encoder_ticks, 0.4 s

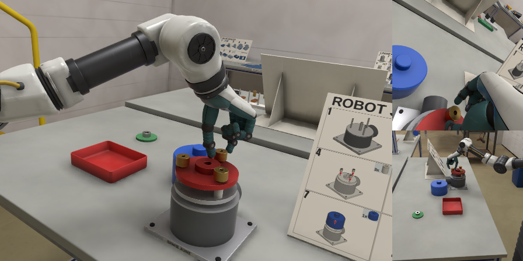R joints 55 44 55 33 -78 -9, 566 -619 157, -1 1 -100, 96 -27 -1, 17, tips 15 24 124, 16 70 125, 6 43 74, -10 40 66, -21 39 59. Torso joints 335. Base. Camera 79 -900 387, 77 54 -33, 60 -80 8
2679,2544,2674,2427,1165,1943,17,15,24,124,16,70,125,6,43,74,-10,40,66,-21,39,59,335,0,0,2048

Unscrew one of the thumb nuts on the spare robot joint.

2648,2516,2723,2295,1155,2156,17,15,24,124,15,69,125,6,43,74,-10,40,66,-21,40,58,335,0,0,2048
